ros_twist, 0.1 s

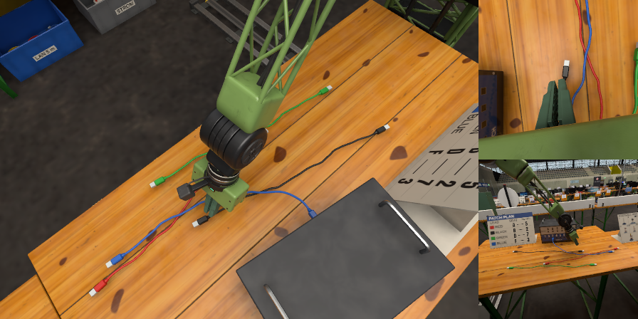R 1106 123 60, 42 6 -91, 14 -99 0, 4. Base. Camera 1148 318 726, -25 -34 -91, -75 66 -4

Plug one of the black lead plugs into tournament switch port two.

twist: {linear: {x: 0.030, y: -0.010, z: -0.024}, angular: {x: 0.00, y: 0.01, z: -0.44}}
gripper: {position: 0.025}
cmd_vel: {linear: {x: 0.000, y: 0.000}, angular: {z: 0.00}}
